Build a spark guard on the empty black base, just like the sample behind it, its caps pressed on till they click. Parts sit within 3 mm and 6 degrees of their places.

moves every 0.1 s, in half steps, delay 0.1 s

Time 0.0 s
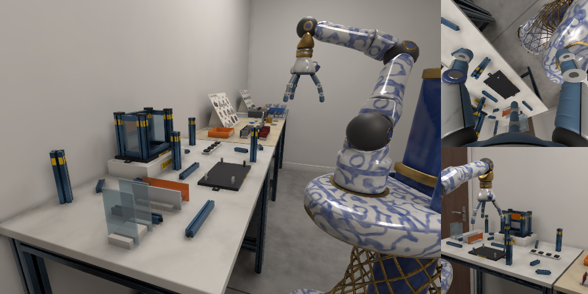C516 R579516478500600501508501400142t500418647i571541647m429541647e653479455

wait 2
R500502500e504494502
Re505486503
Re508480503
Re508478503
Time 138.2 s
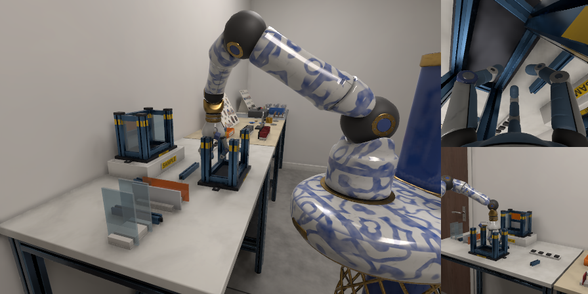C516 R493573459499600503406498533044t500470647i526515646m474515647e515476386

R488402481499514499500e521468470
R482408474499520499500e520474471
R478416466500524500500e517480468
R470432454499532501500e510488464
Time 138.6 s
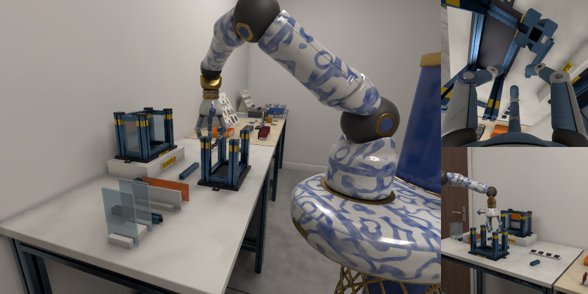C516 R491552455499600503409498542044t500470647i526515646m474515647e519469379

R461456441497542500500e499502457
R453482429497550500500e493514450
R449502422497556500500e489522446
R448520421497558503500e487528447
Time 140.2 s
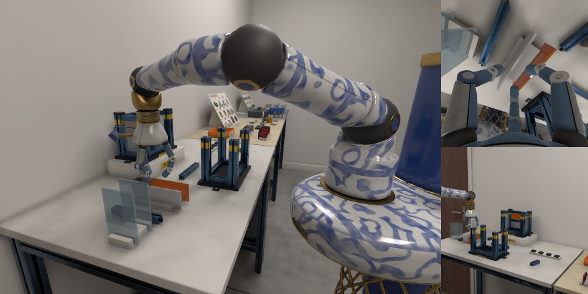C516 R453566398501600500530499595044t500470647i526515646m474515647e513494344

R501498501
hold
hold
hold
hold
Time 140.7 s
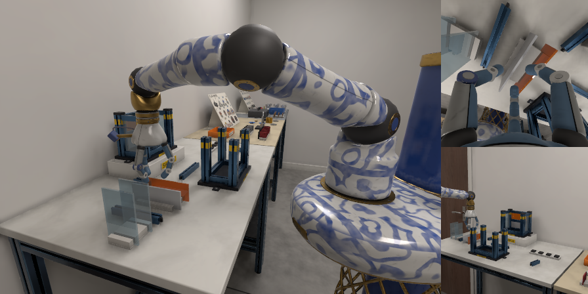C516 R453566397500600500531500595044t500470647i526515646m474515647e513493344

hold
R505524503t500501500i499499500m503499499
R510546505t500506498i494496498m508496497
R505550503t500502500i499499500m503499500
R503540500t500504499i496498499m504497499e495524494
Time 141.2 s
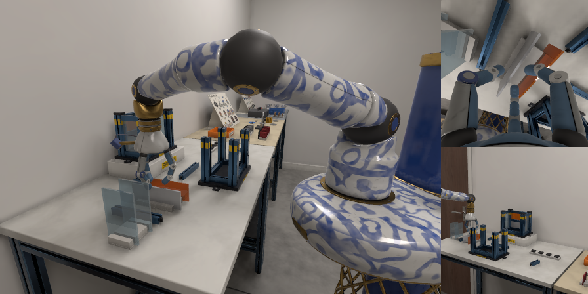C516 R454573398501600500531500595037t500473646i523513646m478513646e513495344

R500522500t500507498i491495497m509495497
R500508500t500500501i500500501m499501501
hold
Ri505503502
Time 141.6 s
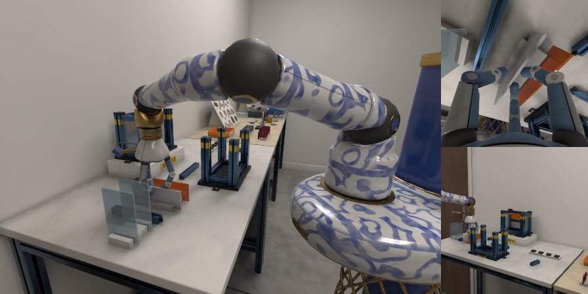C516 R454577398500600500531500595029t500476646i519511645m482511645e512498343

Rt500508500i493496501m507496501
Rt500509502i493496501m507495501
Rt500509502i493496501m508495500
Rt500512499i494497499m506496499
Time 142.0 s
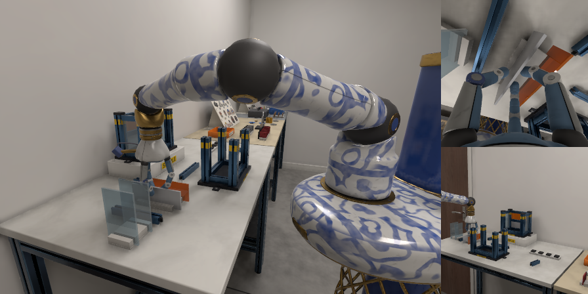C516 R454577398500600500531500595022t500481648i517509647m484510648e512498343

Rt500510498
Ri497498499
Rt500505499i498498500
Rt500507498i497497500m502498499
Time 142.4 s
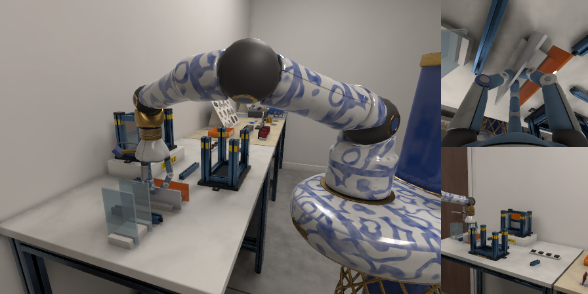C516 R454577398500600500531500595011t500490647i513508647m487508647e512498343

Rt500508497i496496499m503497498
Rt500509496i495495498m504495498
Rt500510495i495493497m504494498
Rt500510494i495492496m504492497
hold
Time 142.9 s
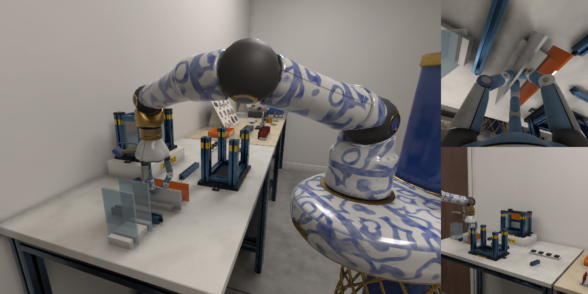C516 R454577398500600500531500595008t500491647i511508647m488508647e512498343

R500496500
R500480500
R500460500
R503446500
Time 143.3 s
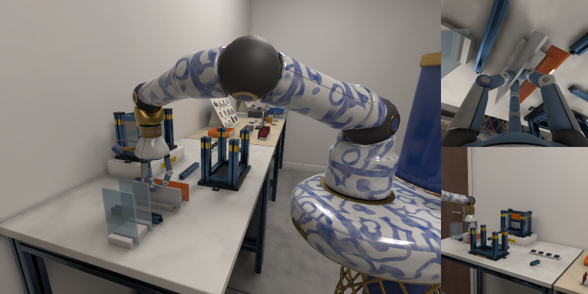C516 R454574398500600500531500595008t500491647i511508647m488507647e512497343

R503436503501498501500
R510430518500488500500e509470508
R517426533500476500500
R524422548500466500500
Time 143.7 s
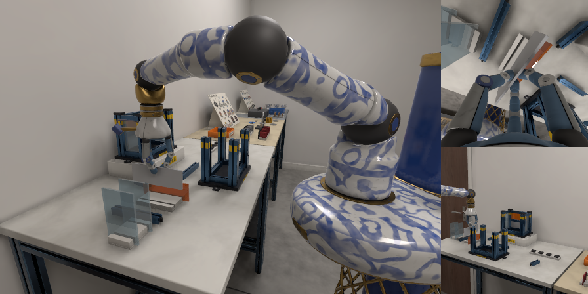C516 R456560400500600500524500597008t500491647i511508647m488507647e514491344

R530420554500458500500
R531420556500456500500
R531420556500456500500e512456540
R532424557500458500500
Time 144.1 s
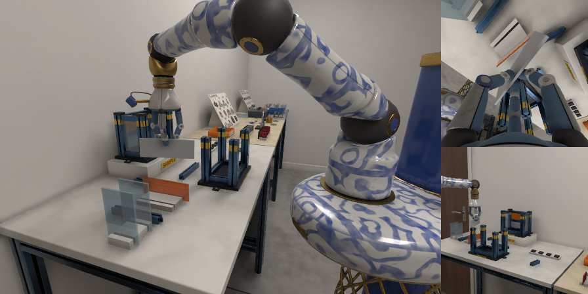C516 R462542412499600500493500600008t500491647i511508647m488507647e517479351

R533432561500456500500
R537450569500446500500
R542468580500438500500
R545478586500434500500e508476560
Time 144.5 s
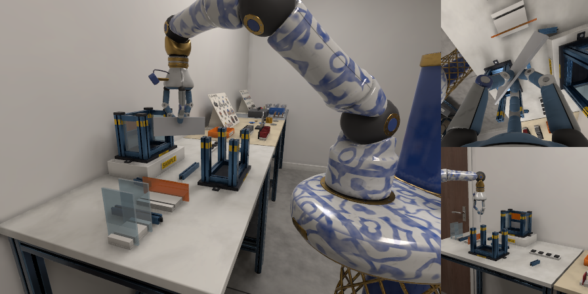C516 R470529426498600499456500590008t500491647i511508647m488507647e521470362

R548480586501432501500e508480560
R548480586501434501500
R546482585501436501500
R538498573501444501500
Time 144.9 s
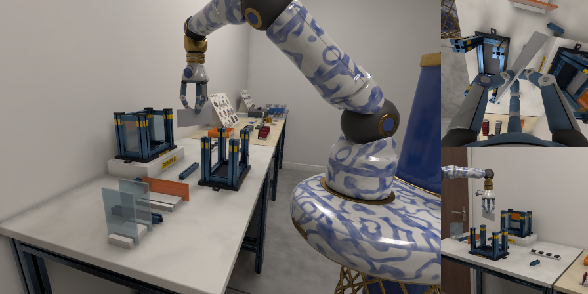C516 R480525446498600498418499557008t500491647i511507647m488507647e523465376

R531518556501456501500
R519532536503472500500
R512538519503484500500e491510505
R505524506
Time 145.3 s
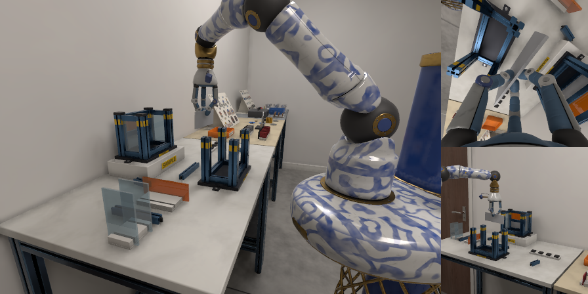C516 R486530457497600498405498531008t500491647i511507647m488507647e525464386

R501506501
R500500500
hold
hold
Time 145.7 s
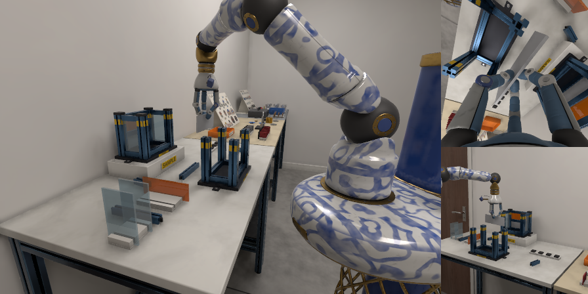C516 R486532457497600498404498529008t500491647i511507647m488507647e524465385

hold
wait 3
R520498501504500499500
R538500503509500495500
R541500504509500495500
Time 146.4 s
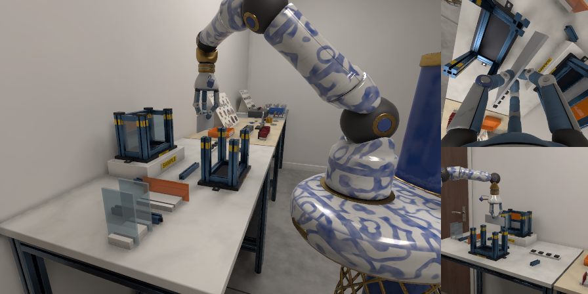C516 R488532457498600499404498529008t500491647i511507647m488507647e524464384

R532500503507502496500
R518502502507502496500
R506504500
R500506500
